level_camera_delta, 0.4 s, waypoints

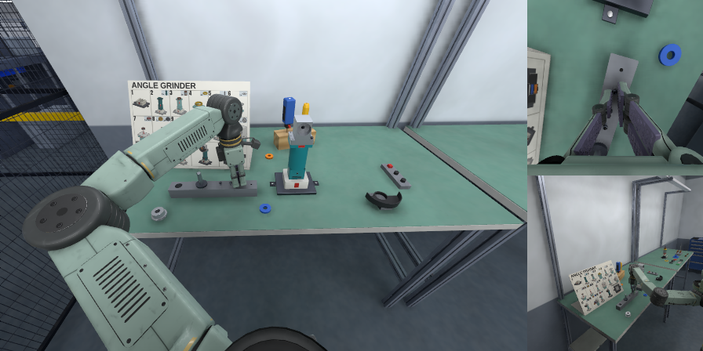R -85 422 497, 6 100 2, 29 0 -96, 8. Base. Head 9 39. Camera 482, 0 63 78, 100 0 0

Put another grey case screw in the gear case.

R582378500503535497499 B500500500
